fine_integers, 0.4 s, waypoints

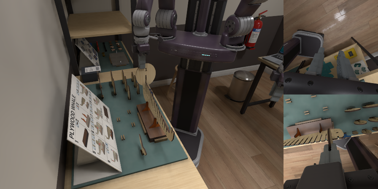R 365 -210 298, 0 0 -100, -78 -63 0, 5. L 286 399 229, 1 -1 -100, 100 0 1, 32. Base. Camera 1098 110 708, -74 -32 -59, -40 92 -1
36451,-20961,29847,-28327,13570,38,459,28639,39930,22925,22144,22152,-4,3166,0,0,0

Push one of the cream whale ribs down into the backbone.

36511,-21046,24584,-28319,13566,17,636,28664,39932,22913,22149,22156,-10,3166,-2,-6,3
